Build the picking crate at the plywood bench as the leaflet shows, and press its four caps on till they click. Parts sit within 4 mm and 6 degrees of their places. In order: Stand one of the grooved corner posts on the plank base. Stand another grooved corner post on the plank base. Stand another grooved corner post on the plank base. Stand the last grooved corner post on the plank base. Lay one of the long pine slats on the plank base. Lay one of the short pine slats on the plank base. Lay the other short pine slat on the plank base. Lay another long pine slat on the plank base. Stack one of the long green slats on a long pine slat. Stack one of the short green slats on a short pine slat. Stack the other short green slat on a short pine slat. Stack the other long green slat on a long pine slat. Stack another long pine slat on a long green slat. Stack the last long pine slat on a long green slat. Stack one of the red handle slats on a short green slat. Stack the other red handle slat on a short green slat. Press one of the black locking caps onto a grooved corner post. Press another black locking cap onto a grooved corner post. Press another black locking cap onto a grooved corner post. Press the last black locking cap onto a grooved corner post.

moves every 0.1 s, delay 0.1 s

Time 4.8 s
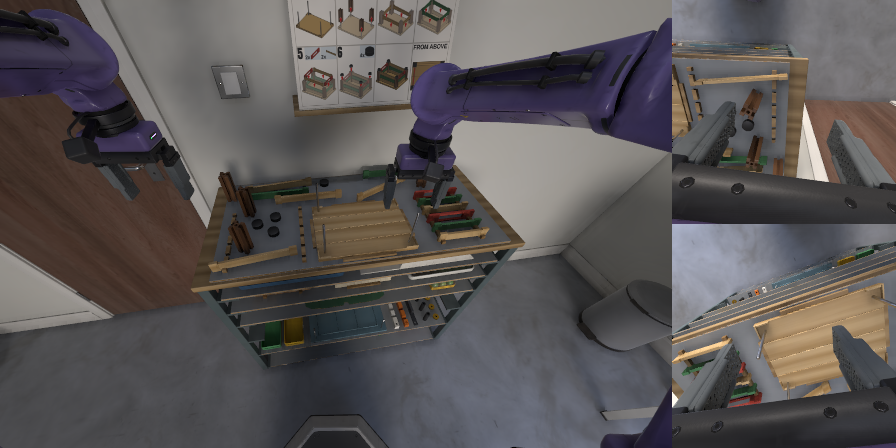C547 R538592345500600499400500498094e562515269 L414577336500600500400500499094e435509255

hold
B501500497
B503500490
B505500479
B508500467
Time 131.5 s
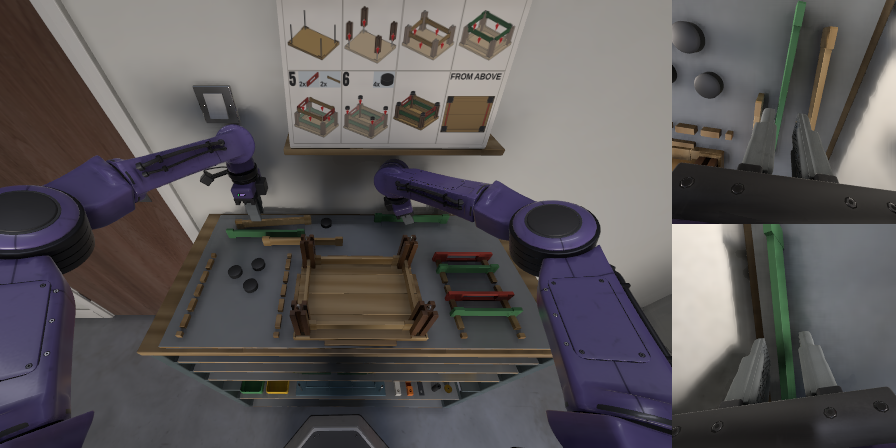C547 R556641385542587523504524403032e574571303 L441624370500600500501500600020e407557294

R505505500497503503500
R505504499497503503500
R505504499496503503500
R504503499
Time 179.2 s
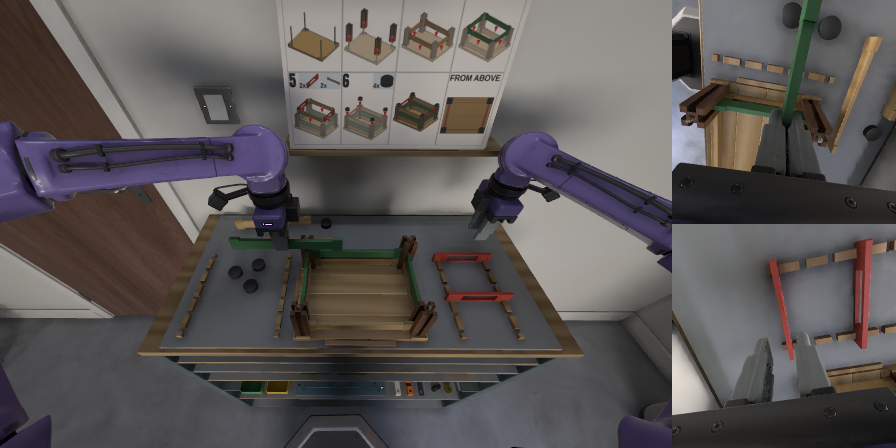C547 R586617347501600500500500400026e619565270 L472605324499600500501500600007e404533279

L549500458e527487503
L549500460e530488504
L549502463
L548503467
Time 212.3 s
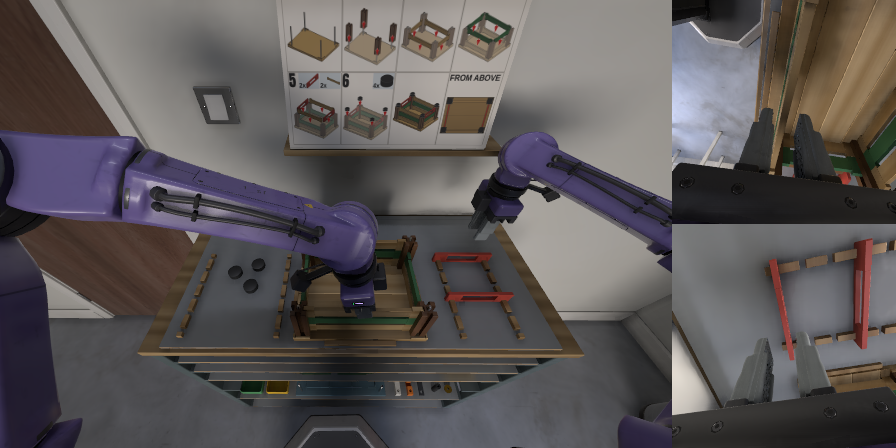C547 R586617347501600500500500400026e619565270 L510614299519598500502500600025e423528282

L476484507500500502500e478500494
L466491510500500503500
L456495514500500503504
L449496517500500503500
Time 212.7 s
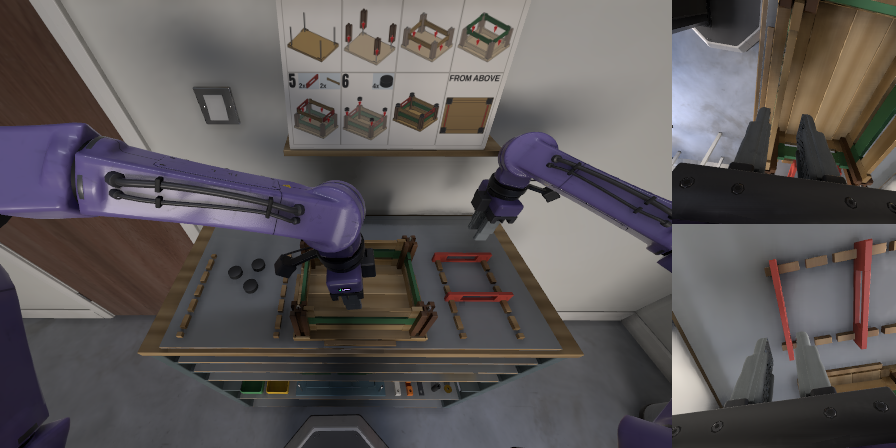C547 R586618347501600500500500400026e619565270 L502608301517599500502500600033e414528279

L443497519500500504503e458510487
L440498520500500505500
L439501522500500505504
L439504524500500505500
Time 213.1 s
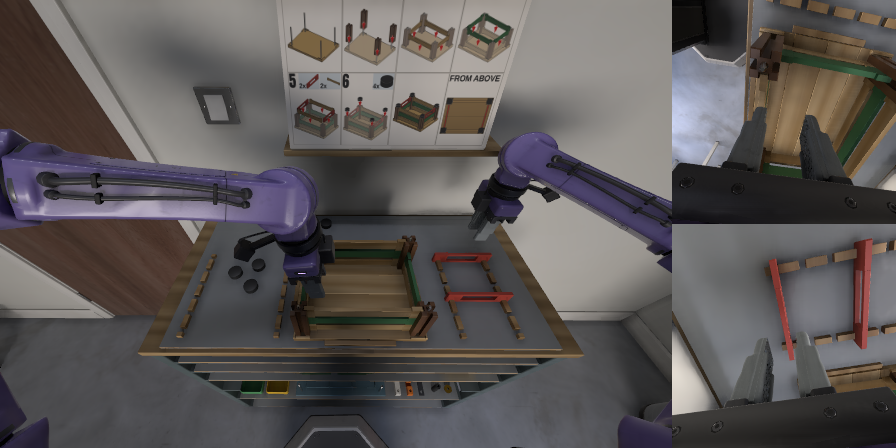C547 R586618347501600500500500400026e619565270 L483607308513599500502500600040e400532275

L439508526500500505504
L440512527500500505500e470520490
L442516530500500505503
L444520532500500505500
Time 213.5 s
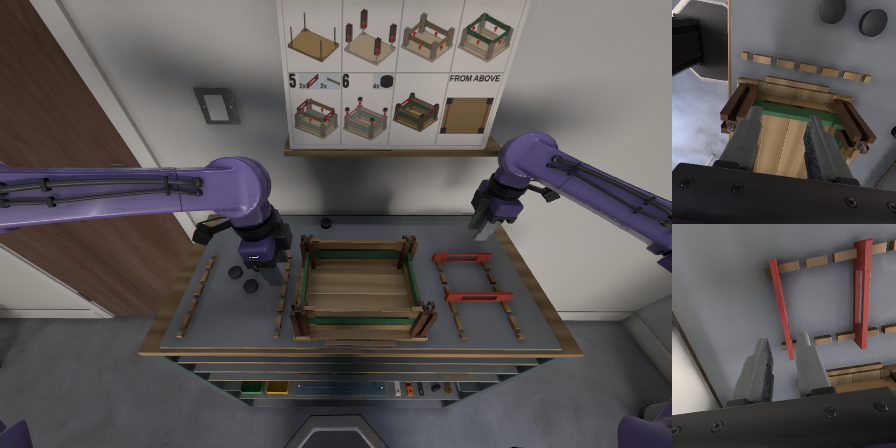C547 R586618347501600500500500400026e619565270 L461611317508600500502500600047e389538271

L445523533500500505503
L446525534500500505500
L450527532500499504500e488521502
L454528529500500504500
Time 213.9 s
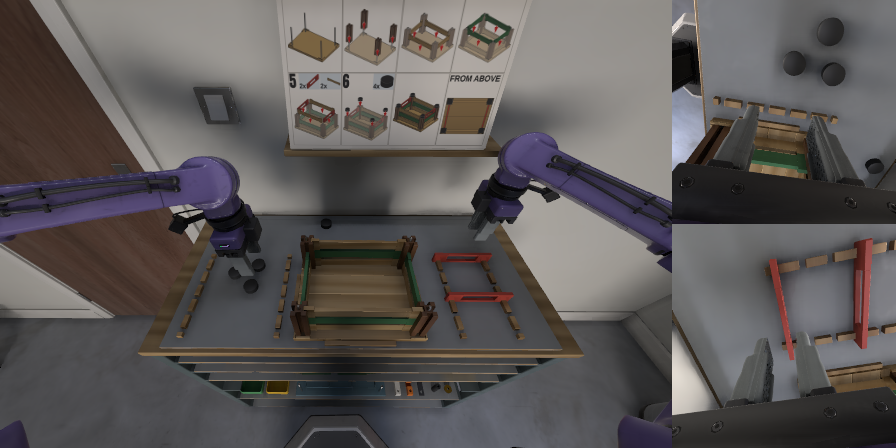C547 R586618347501600500500500400026e619565270 L445617327504600500502500600050e384545270

L460529524
L467531519
L475531514501499502505
L482529510
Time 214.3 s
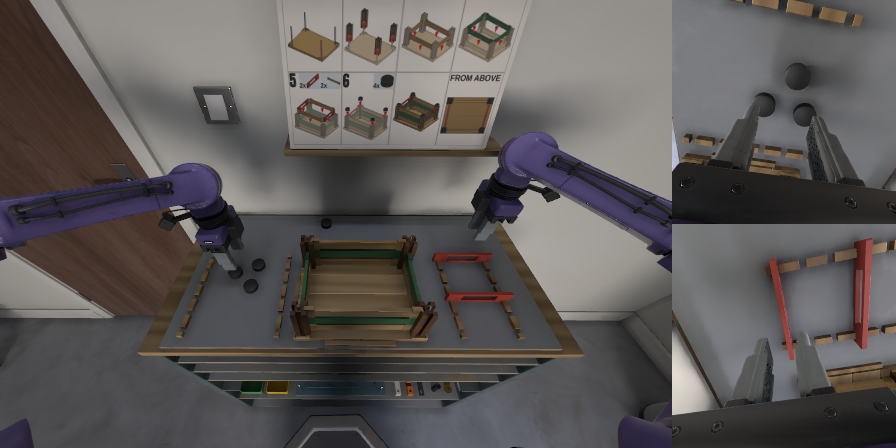C547 R586617347501600500500500400026e619565270 L433627335501600499502501600052e382550272

L488524506501500501497
L492519504
L495512502
hold
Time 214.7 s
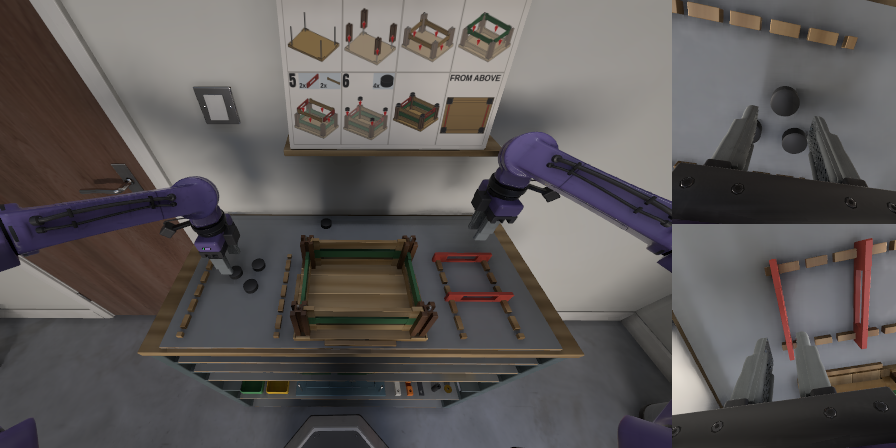C547 R586617347501600500500500400026e619565270 L428635337500600500502500600052e382553273

hold
hold
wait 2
R500502500
R500505501
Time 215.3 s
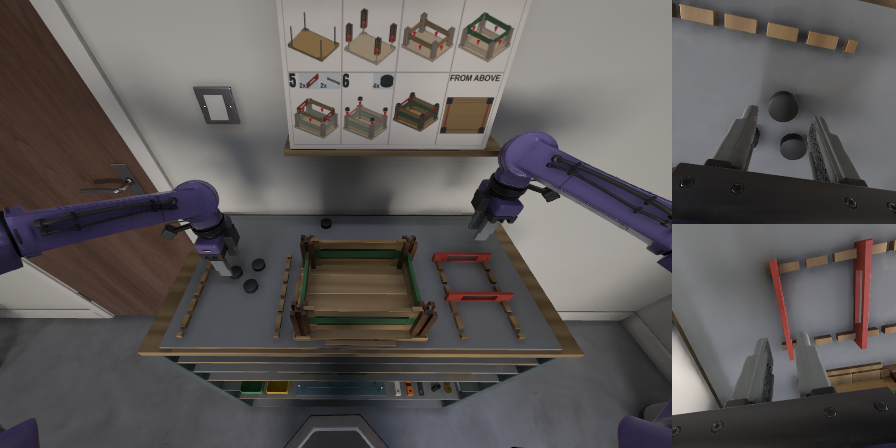C547 R586617347501600500500500400026e619565270 L428636337500600500502500600052e382553273

R500511501
R500516501
R500522500
R501527499
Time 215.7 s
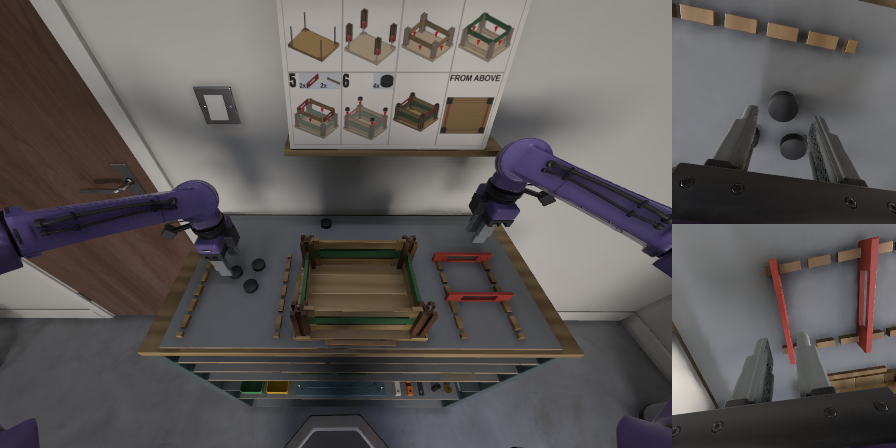C547 R586622348501600500499500400026e619566271 L428636337500600500502500600052e382553273

R501533499
R501536499e502514500
R501536499
R500533499
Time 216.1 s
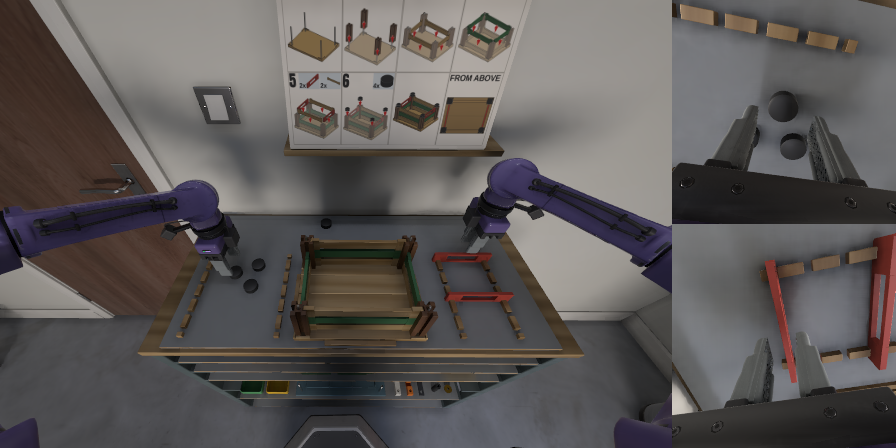C547 R586634347501600500500500400026e619570271 L428636337500600500502500600052e382553273

R500528499
R500523499
R500517500
R500512500
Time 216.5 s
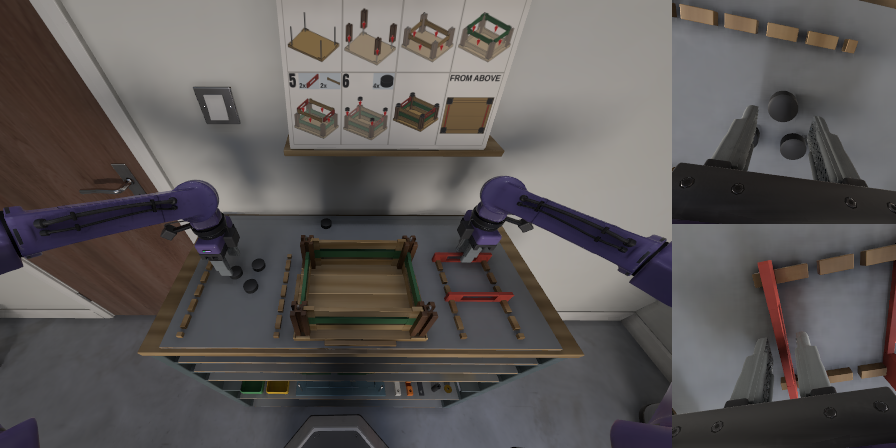C547 R586642347501600500499500400026e619573272 L428636337500600500502500600052e382553273

R500507500500499500500
hold
hold
hold
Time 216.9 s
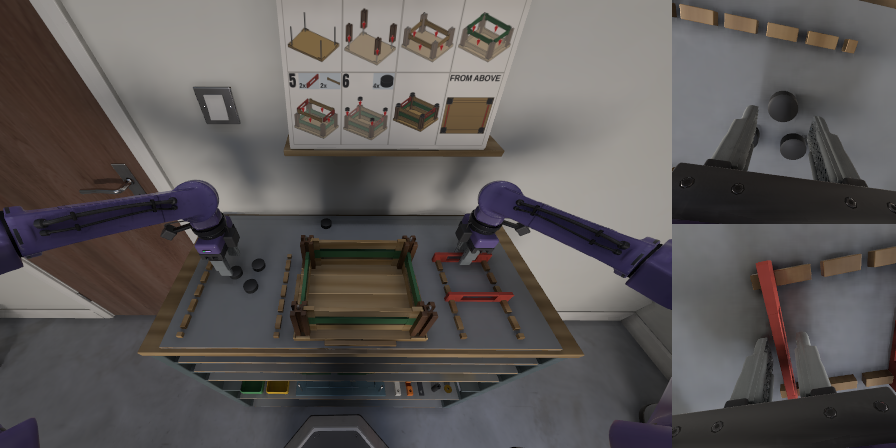C547 R586644347501600500500500400026e619573272 L428636337500600500502500600052e382553273

R499499500500500500474
hold
hold
R500500500
hold
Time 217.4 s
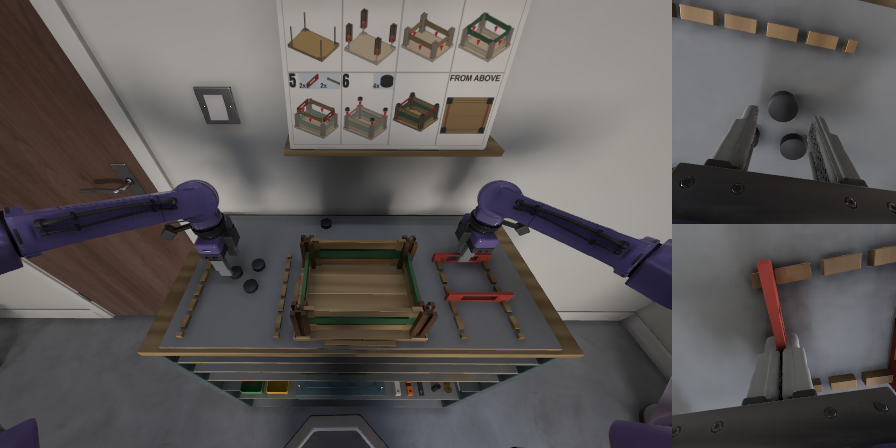C547 R586644347501600500500500400007e619573272 L428636337500600500502500600052e382553273

hold
R500497499
R500493500
R500486500
R500480500
R500471500
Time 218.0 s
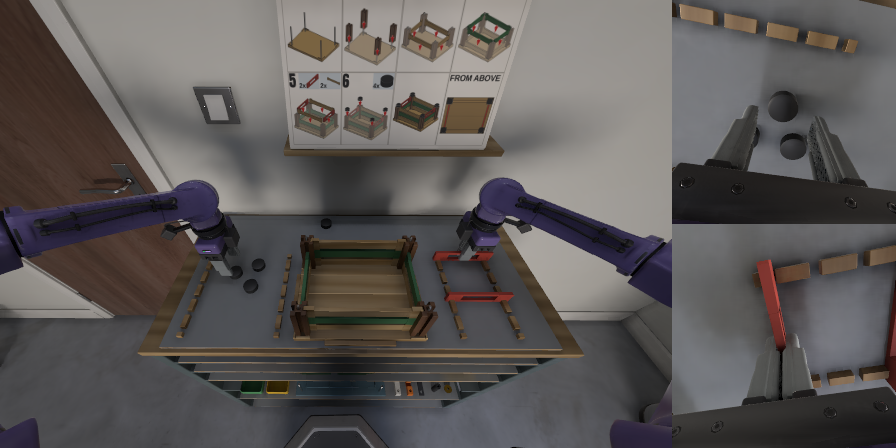C547 R586640347501600500500500400007e619572271 L428636337500600500502500600052e382553273

R500464499
R498460498500502500500e501491496
R496461495500504500500
R495466492500507500500
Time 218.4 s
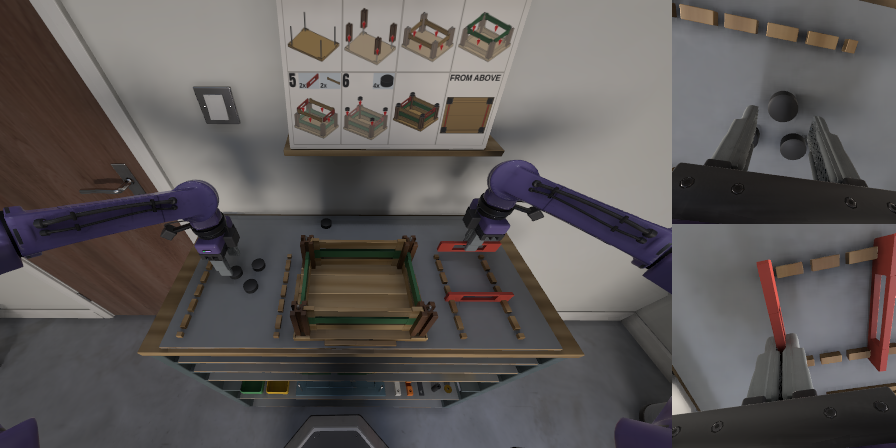C547 R585626346501600500498500400007e620568270 L428636337500600500502500600052e382553273

R494470488500510500500
R492473484499513500500
R491474481499515500500
R489473479499517500500
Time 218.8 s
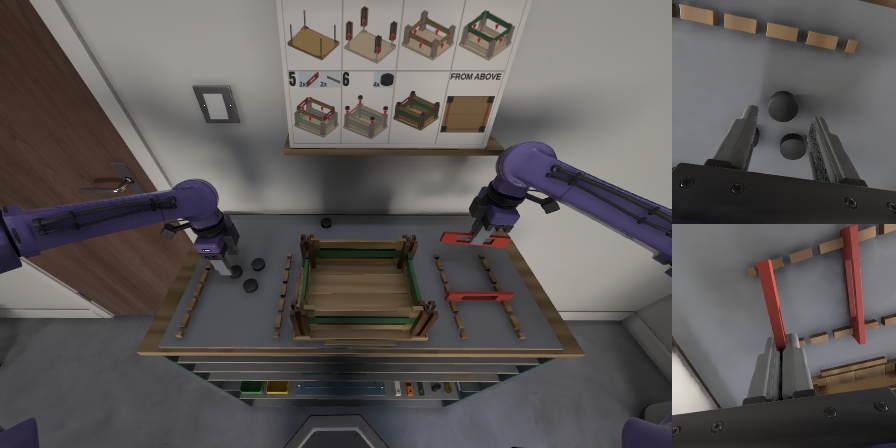C547 R583618342501600500485500401007e621565267 L428635337500600500502500600052e382553273

R486473478500519500500
R481474478500520500500
R474477479499521500500
R465480481499522500500e496488503
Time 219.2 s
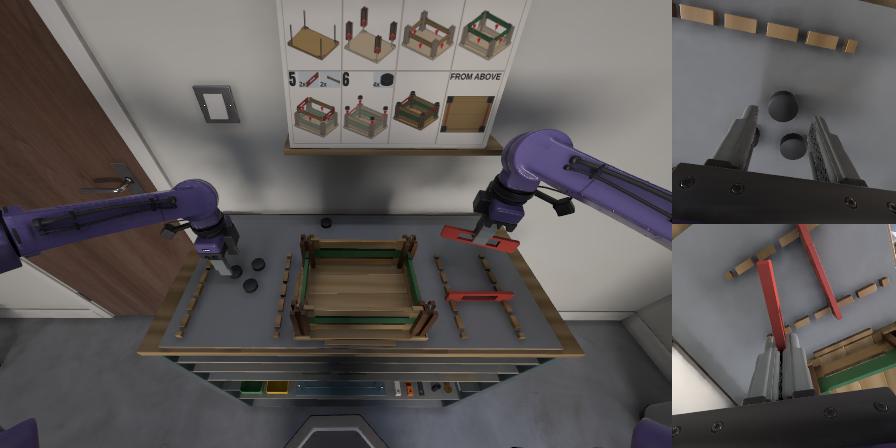C547 R578609335501600500463501407007e622561264 L428635337500600500502500600052e382553273

R457484483499522500500
R450488484499522500500
R445491486500522501500
R441493488500523500500
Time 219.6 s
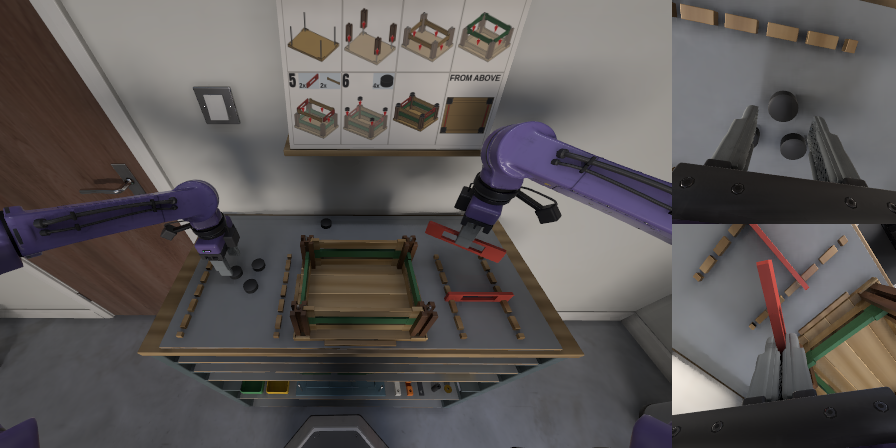C547 R562605329501600499441500419007e618556268 L428636337500600500502500600052e382553273

R437495489500523501500e473476524
R435497490500523501500e468476526
R433499490500522501500e464476527
R433501491500522501500e458476527 Le498503500
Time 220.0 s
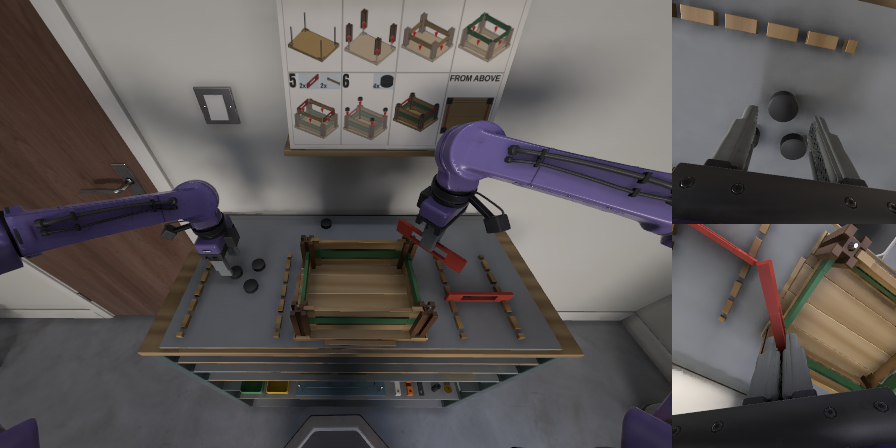C547 R541604326501600499422500438007e608547276 L428636337500600500502500600052e382553273

R432504492500521501500e454478526
R433504494500521501500e451480525
R433504494500521501500e447482522
R432503494500521501500e445483519
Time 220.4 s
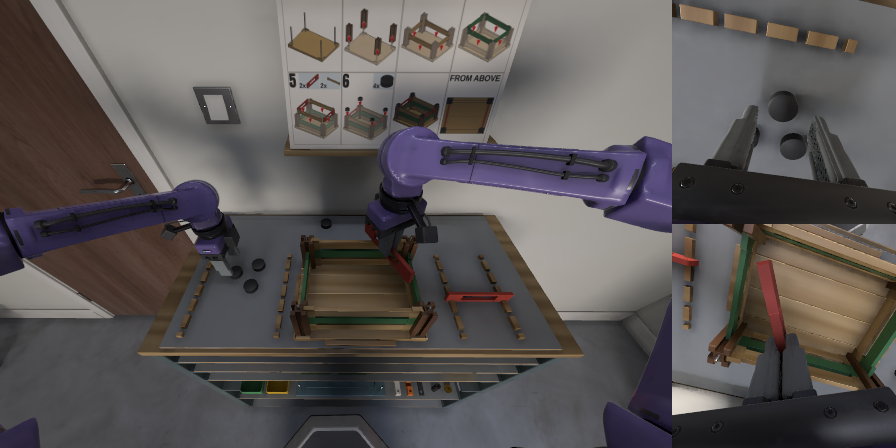C547 R518605323501600499409500459007e591540285 L428636337500600500502500600052e381554273

R432504493501520501500e442485516
R434502494501519501500e442488513
R438502495501518501500e444491509
R446501496500516501500e451494506
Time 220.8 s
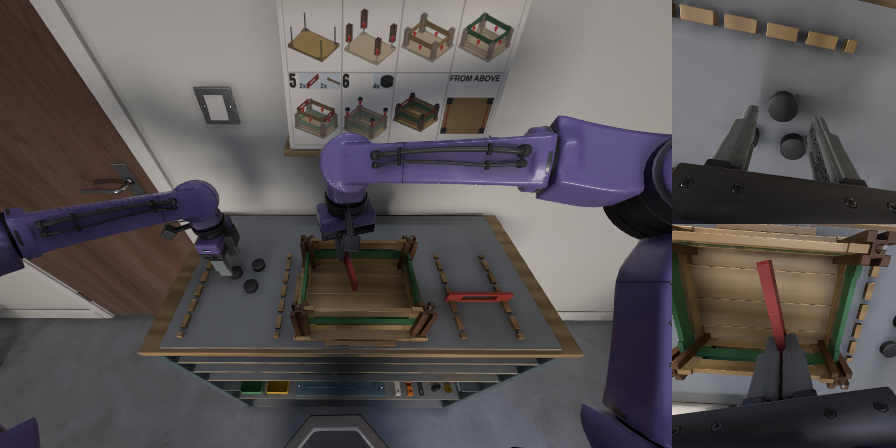C547 R494606321501600499401501483007e572535289 L428636337500600500502500600052e381554273

R454501496500514501500e458496503
R463501497500512501500e466498501
R471502498501509501500e473500501
R479506499501507501500
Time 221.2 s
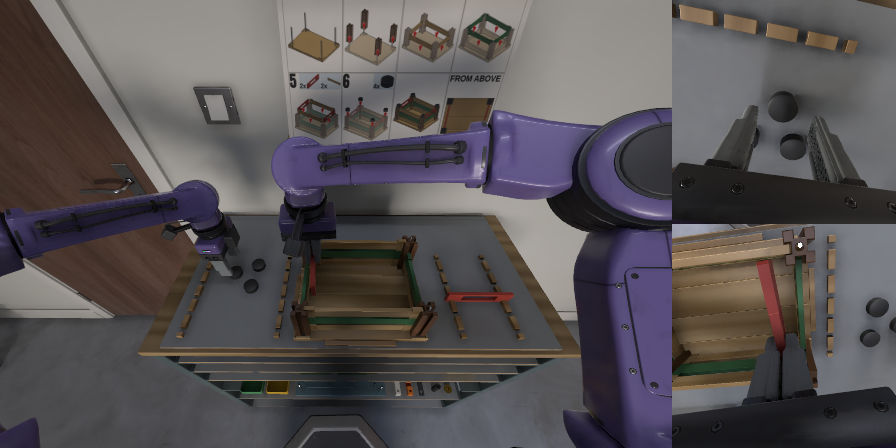C547 R483606320501600499400501496007e559534290 L428636337500600500502500600052e381554273

R486511500
R492514500500502500500
R496514500
R499512500
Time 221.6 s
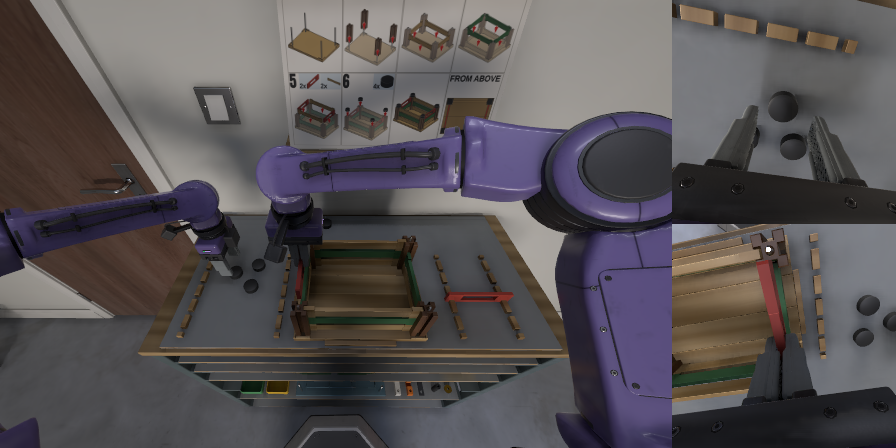C547 R479610320500600499400500500007e555536291 L428636337500600500502500600052e381554273

R500509500
hold
R500502500
hold
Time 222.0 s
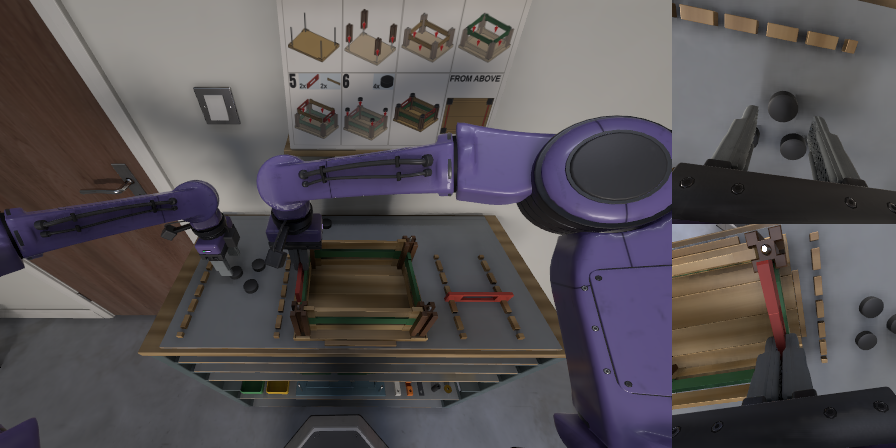C547 R479613320500600499400500500007e554536292 L428636337500600500502500600052e381554273

hold
R501500500
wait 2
R501501500500501500500
R501502500
R500503500
R500504500
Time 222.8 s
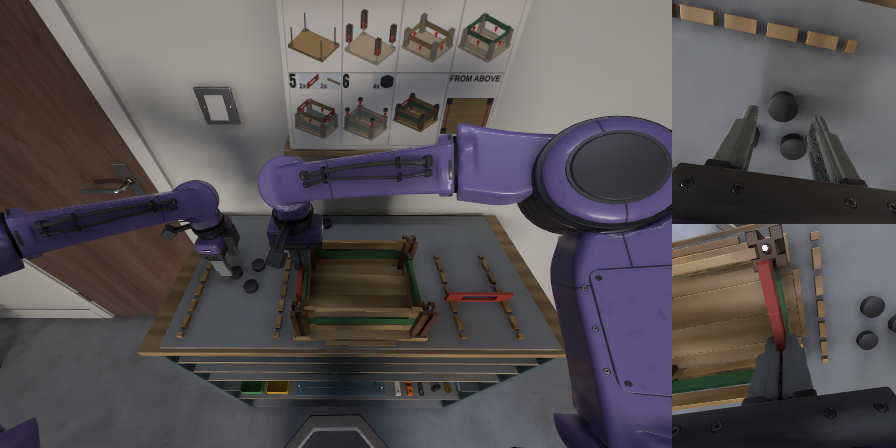C547 R479613320500600499400500500007e554536292 L428636337500600500502500600052e381554273

R500505500
R500506500
R500507500
R500506500
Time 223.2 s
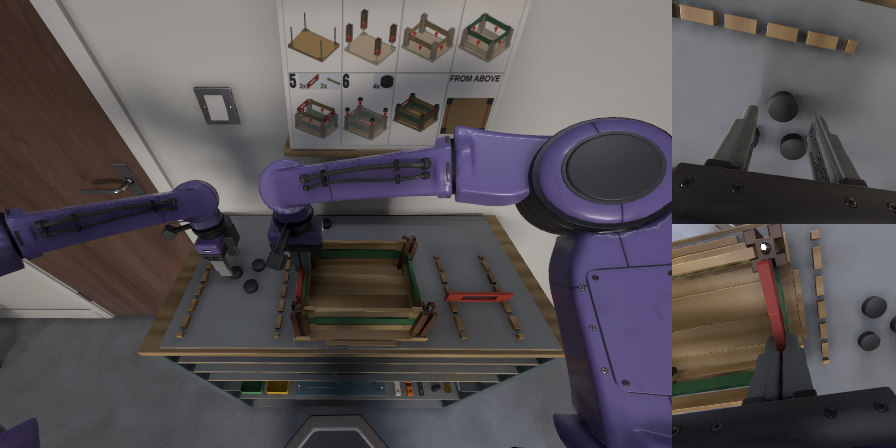C547 R479615320500600499400500501007e554537292 L428636337500600500502500600052e381554273

R500504500
hold
hold
hold
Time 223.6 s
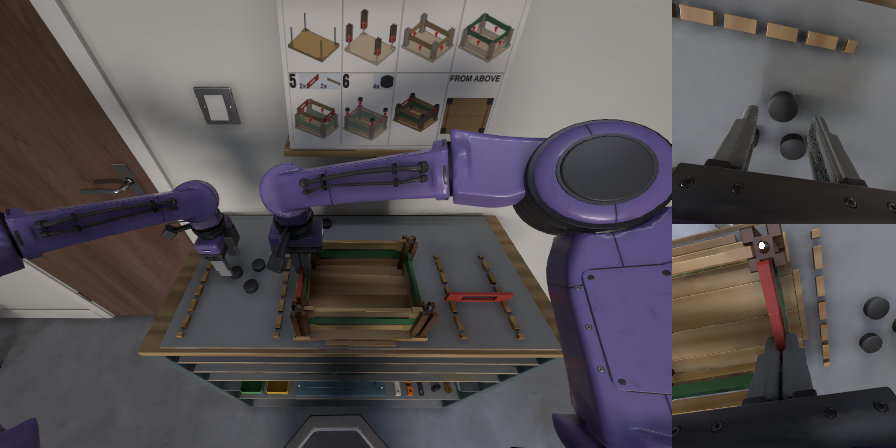C547 R479616320500600499400500500007e554537292 L428636337500600500502500600052e381554273

hold
R500502500
R500505500
R500509499e501506503
R500512499e501507504
R500513499
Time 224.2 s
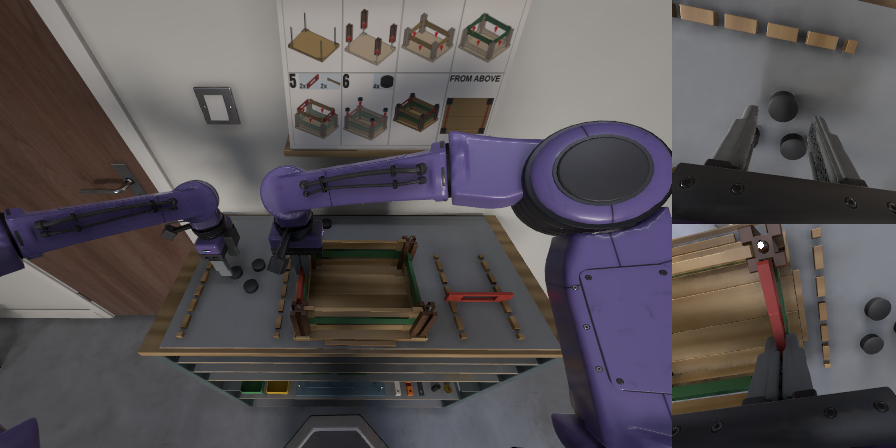C547 R479619320500600499400500500007e554539293 L428636337500600500502500600052e381554273

R500512500
R500510500
R500507500 L500500500
R500504500
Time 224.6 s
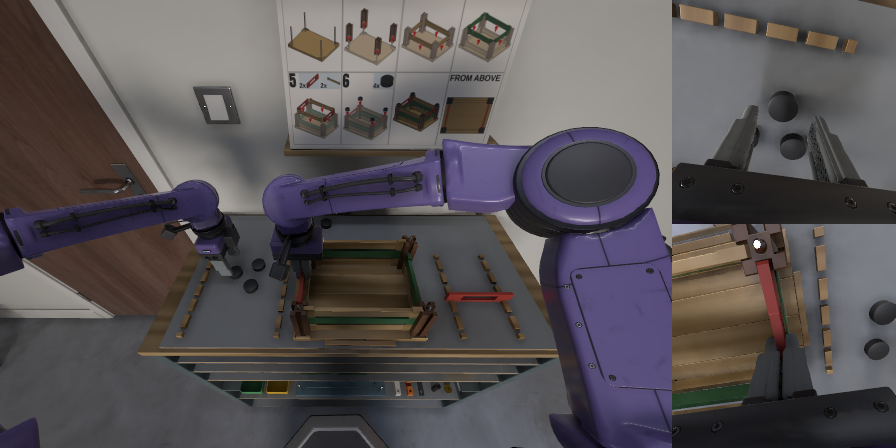C547 R479622320500600499400500500007e553540294 L428636337500600500502500600052e381554273

R500502500
hold
hold
hold
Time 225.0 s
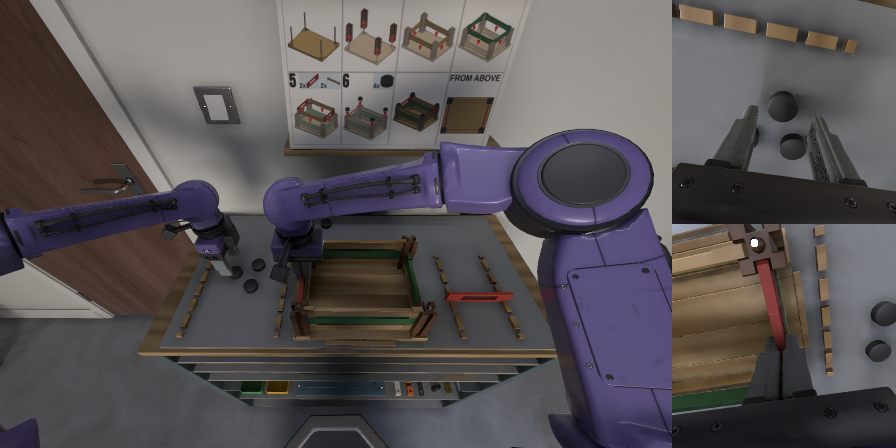C547 R479623320500600499400500500007e553540294 L428636337500600500502500600052e381554273

R500500500500500500517
hold
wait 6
R501498500
R501495500
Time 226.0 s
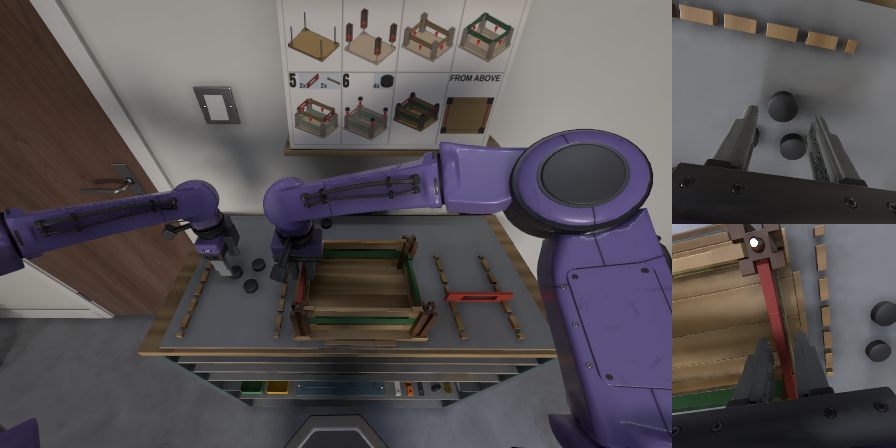C547 R479623320500600499400500500024e553540294 L428636337500600500502500600052e381554273

R500488499
R500481499
R500475500
R501472500e505491495
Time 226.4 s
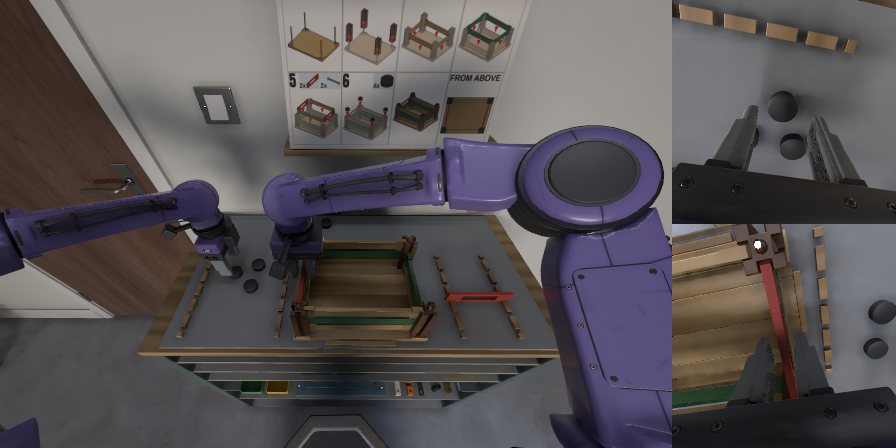C547 R479619320500600499400500501024e554538292 L428636337500600500502500600052e381554273

R501475500
R501481500
R500488500
hold
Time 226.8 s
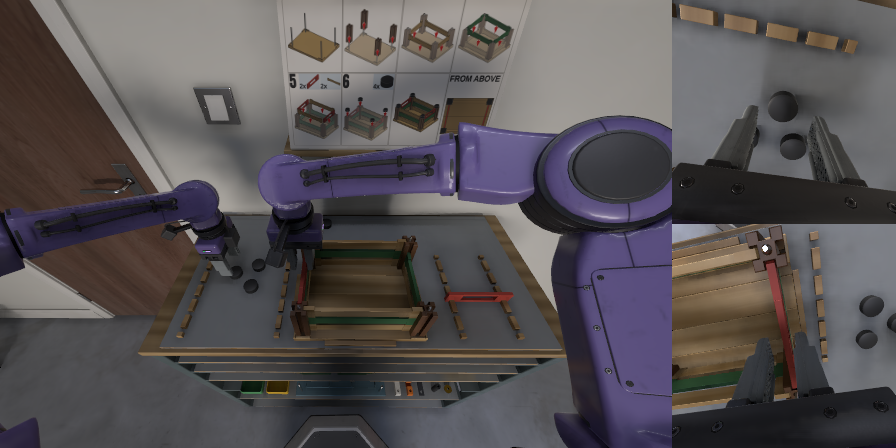C547 R479611320500600499400500500024e555536291 L428636337500600500502500600052e381554273

hold
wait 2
R501500500
hold
hold
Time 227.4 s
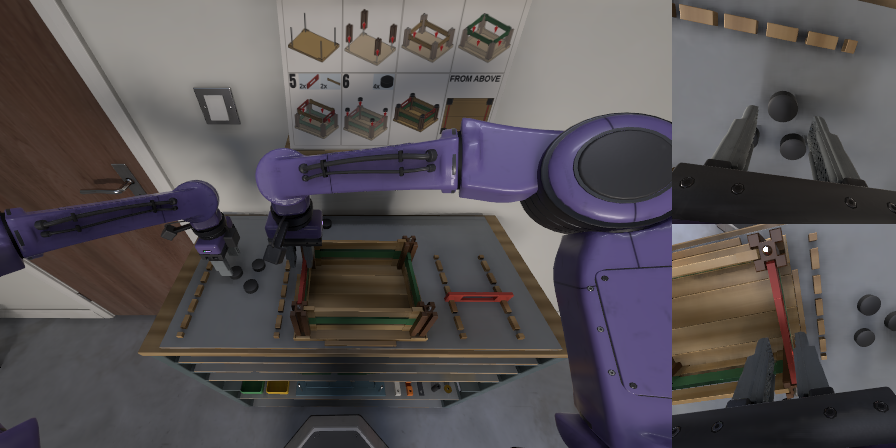C547 R479610320500600499400500500024e555535291 L428636337500600500502500600052e381554273

R501500500
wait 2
R503500499500499500500
R505499499500498500500
R510499499500496500500
R515499499500494500500
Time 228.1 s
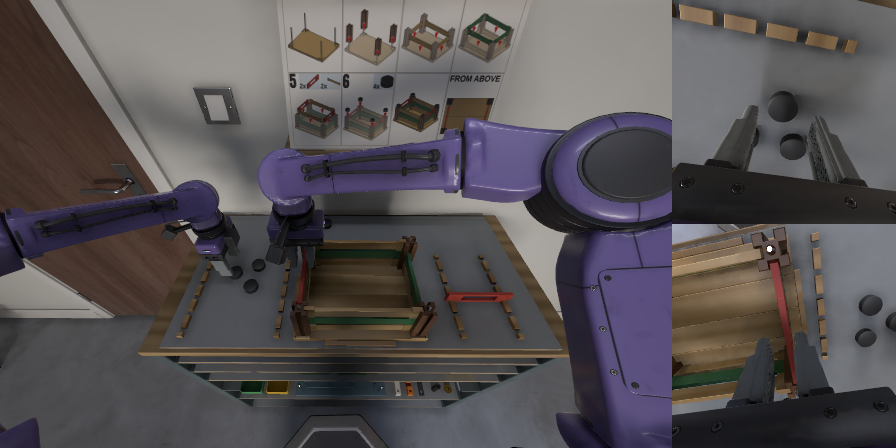C547 R480610320500600499400500499024e557535291 L428636337500600500502500600052e381554273

R522499500500492500500
R527499500500489500500e529503500
R534499500500487500500e535504499
R539498500500484500500e540506498
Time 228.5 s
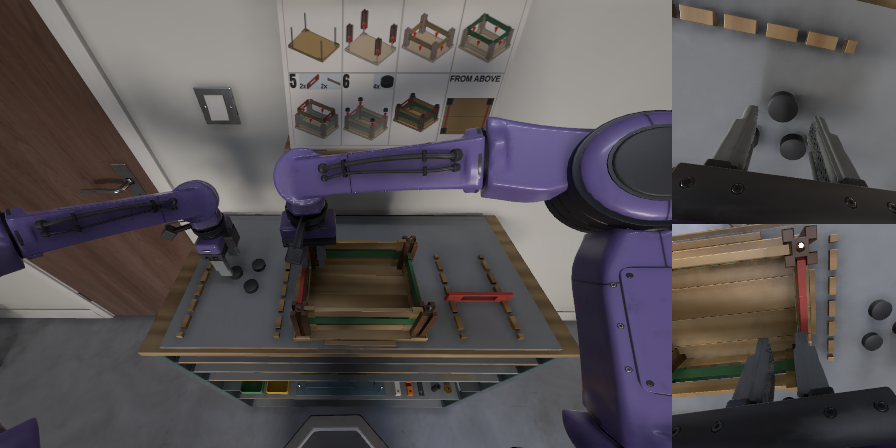C547 R487610320500600499401500489024e565536291 L428636337500600500502500600052e381554273

R545498500500482500500e544506495
R549498500500480500500e547509493
R552498499500479500500e550511490
R554498499500478499504e551513487
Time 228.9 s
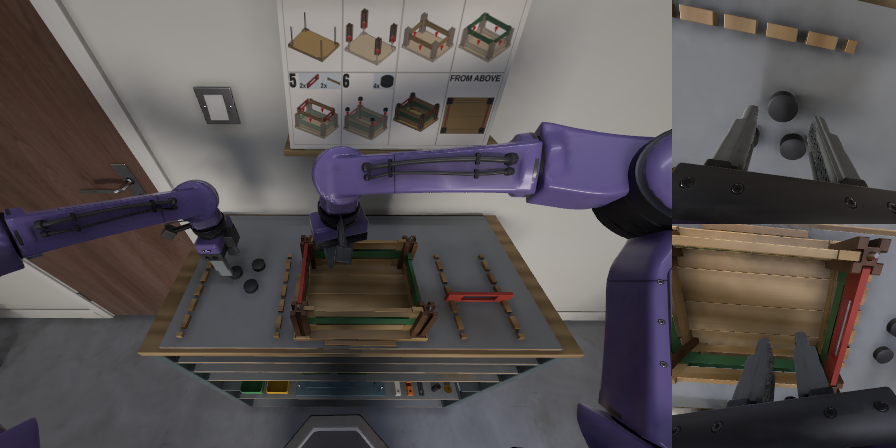C547 R502609320500600500405500468024e581538289 L428636337500600500502500600052e381554273

R555499499500478499500e550515484
R556500499500477499497e548517482
R556501499499477499500e547519479
R556501498499477499500e545521477
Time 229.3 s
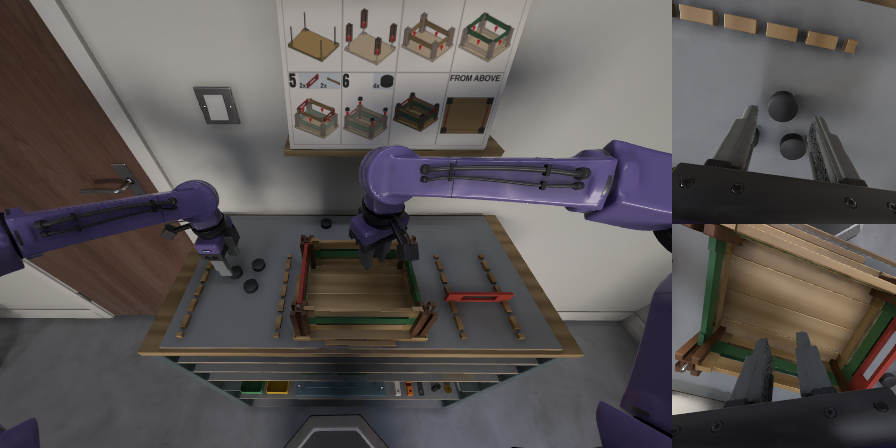C547 R521609320500600500416500445025e598544283 L428636337500600500502500600052e381554273

R556502497499477499500e543523474
R556503497500478499500e541524471
R556504498500478499500e538525470
R556505498500478499500e535526469
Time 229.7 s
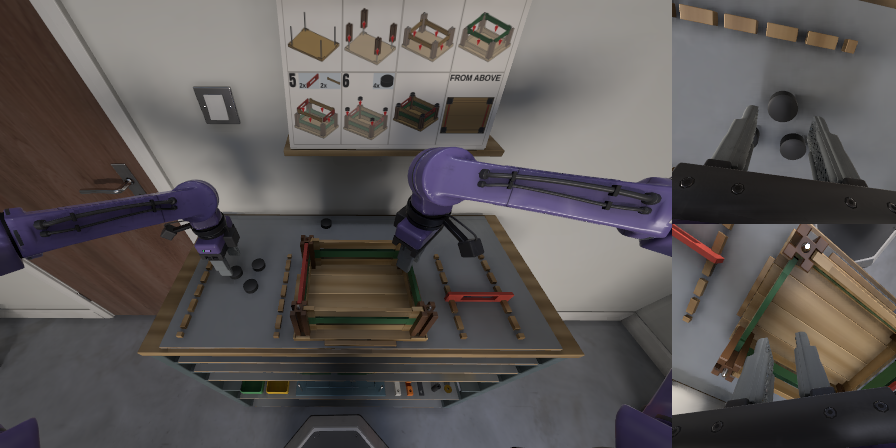C547 R540609319500600500433500425025e612552273 L428636337500600500502500600052e381554273

R556506498500477499500
R555506499500477499500
R553508499499478499500
R551510499499479499500
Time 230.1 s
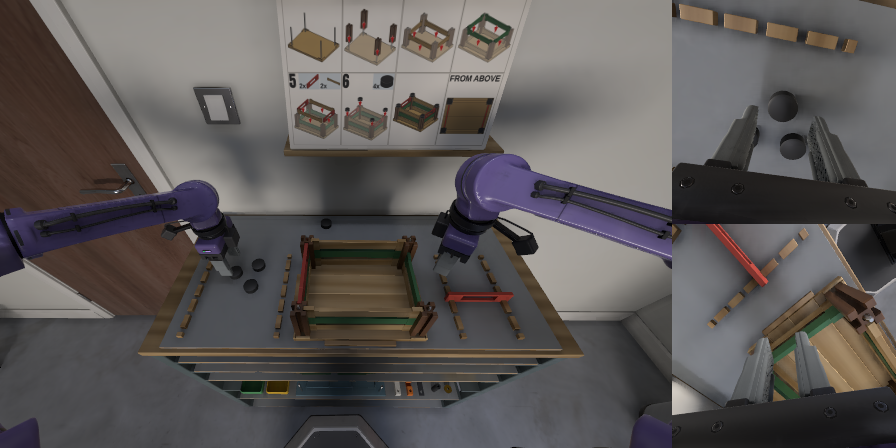C547 R558611319500600500455500411025e622561262 L428636337500600500502500600052e381554273

R545512499500481499500
R539514499500483500504
R532516498500486500500
R528519499500487499497
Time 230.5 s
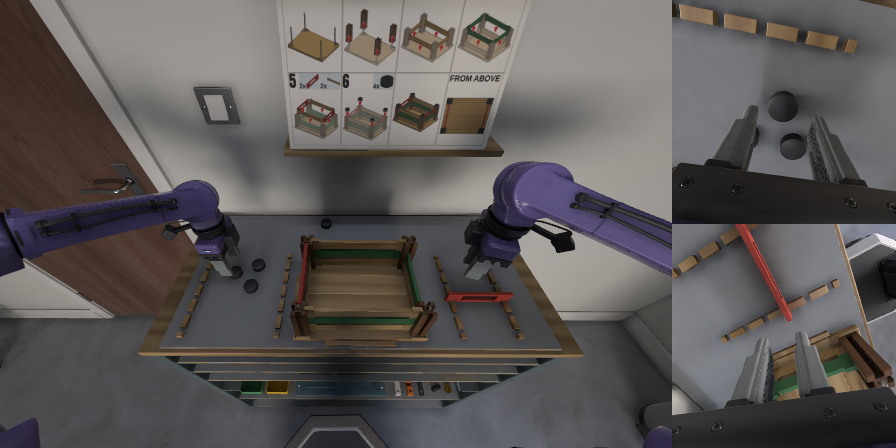C547 R573615318500600500476500403029e627568254 L428636337500600500502500600052e381554273

R524525499500488499500
R522531499500488499500
R521536499500489500500
R519539498500489500500
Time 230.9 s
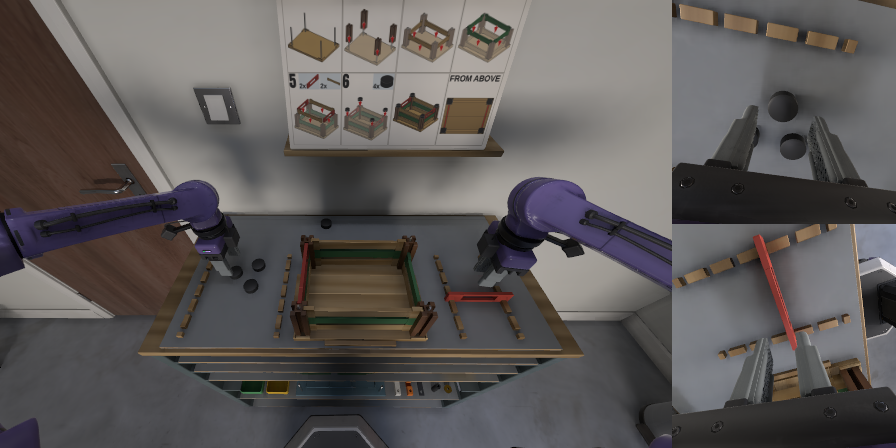C547 R581624318500600500490500401026e629572249 L428636337500600500502500600052e381554273

R515539498500492500500
R509537498501495500500
R505533499
R502527499501499500500
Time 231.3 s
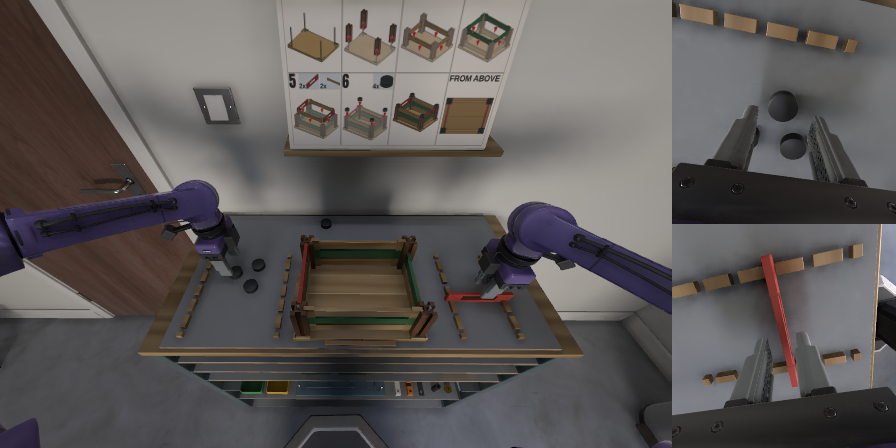C547 R585637318500600500499500400026e630575246 L428636337500600500502500600052e381554273

R501519500
R500513500
R500507500
hold
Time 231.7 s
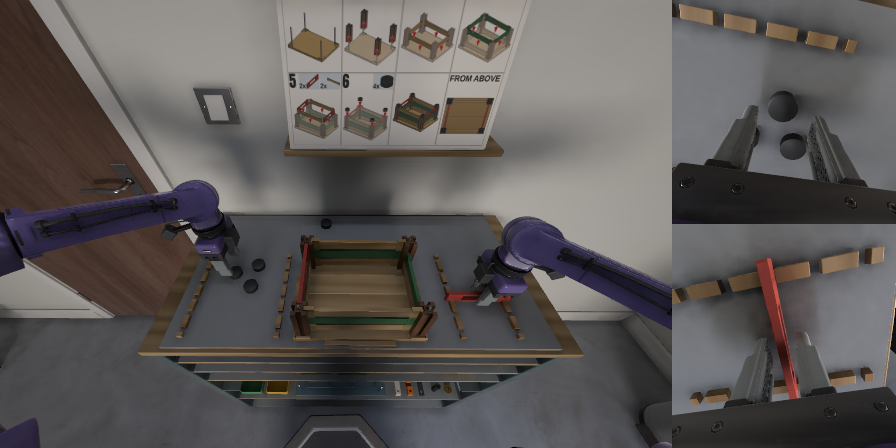C547 R586644317500600500499500400026e630576247 L428636337500600500502500600052e381554273

hold
hold
R500500500500500500474
hold
hold
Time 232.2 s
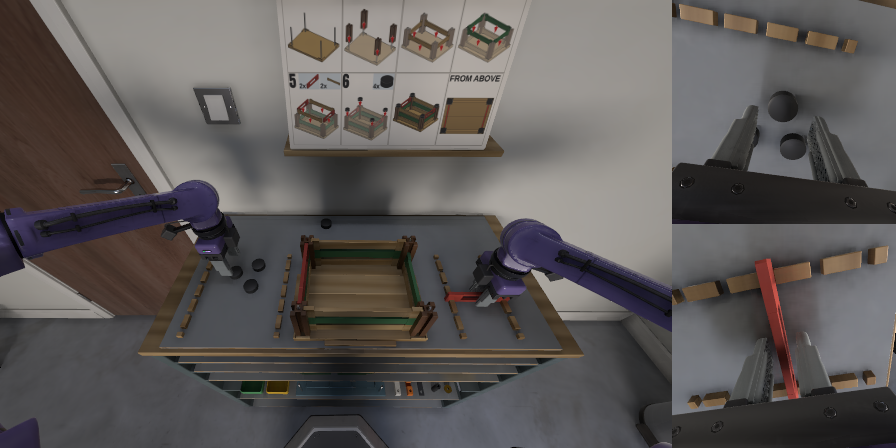C547 R586644317500600500499500400009e630576247 L428636337500600500502500600052e381554273

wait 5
R499500500
hold
hold
R500497500
R500493500
R500486500
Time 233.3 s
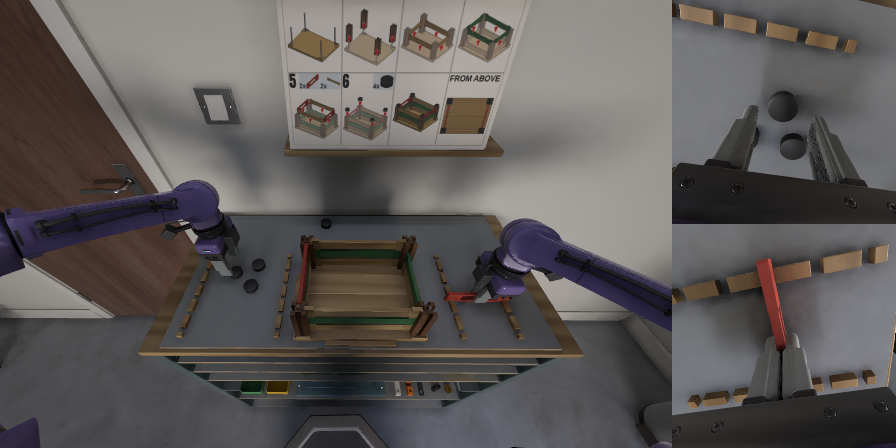C547 R586644317500600500499500400007e630576247 L428636337500600500502500600052e381554273

R500479500
R501471500
R500465501
R499463501499502500500
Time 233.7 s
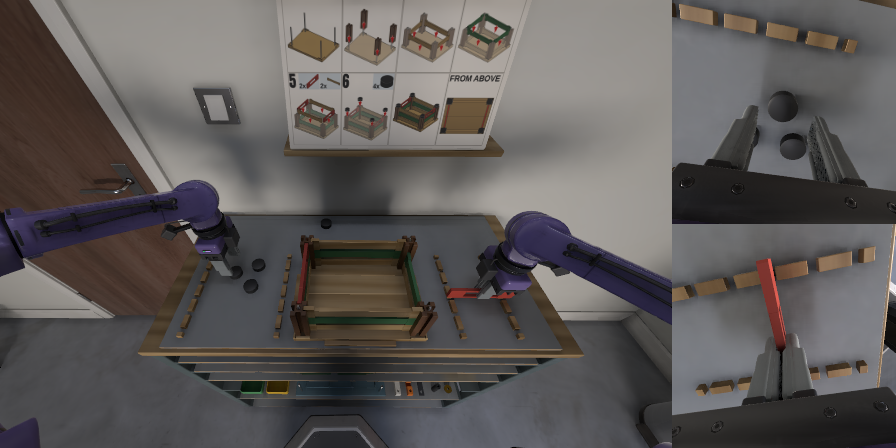C547 R586636317500600501499501400007e630575246 L428636337500600500502500600052e381554273

R498464500499504500500
R496469500499507500500
R494474499500510500500
R493478499500513499500
